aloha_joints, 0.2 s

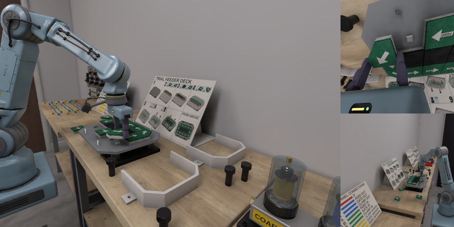R joints 25 14 -24 109 -12 68 -69, 363 -302 105, 1 0 -100, 2 100 0, 54. Torso joints 380. Base. Camera 115 -850 315, 64 72 -26, 75 -66 2
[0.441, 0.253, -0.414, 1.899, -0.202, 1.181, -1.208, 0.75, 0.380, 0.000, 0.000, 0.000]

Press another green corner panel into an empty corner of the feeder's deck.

[0.438, 0.255, -0.415, 1.914, -0.195, 1.151, -1.188, 0.62, 0.380, 0.000, 0.000, 0.000]
